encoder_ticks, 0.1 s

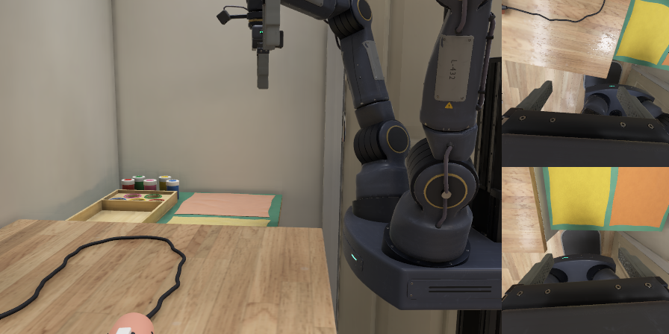R joints -26 15 17 79 -19 101 41, 370 -77 345, 0 0 -100, 0 -100 0, 110. L joints -11 5 10 66 -22 115 12, 368 253 417, 0 0 -100, 0 -100 0, 110. Torso joints 481. Base. Camera 406 1093 362, -1 -98 -17, -100 1 0
1754,2213,2238,2945,1831,3194,2517,110,1927,2102,2158,2800,1802,3354,2186,110,481,0,0,2048

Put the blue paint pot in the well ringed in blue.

1753,2210,2239,2948,1831,3193,2518,110,1927,2100,2159,2802,1802,3355,2187,110,481,20,-3,2076
